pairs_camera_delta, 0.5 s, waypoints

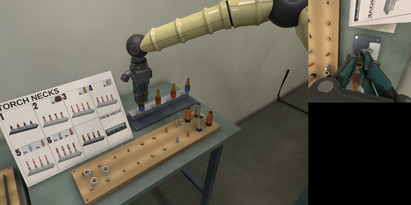R -56 -20 924, 1 81 58, -43 -52 74, 11. Camera 643, -2 -81 -58

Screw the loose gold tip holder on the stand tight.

position x=+1 y=+2 z=+1 rotation rx=-0.2 ry=+4.9 rz=+3.1 grip=+12
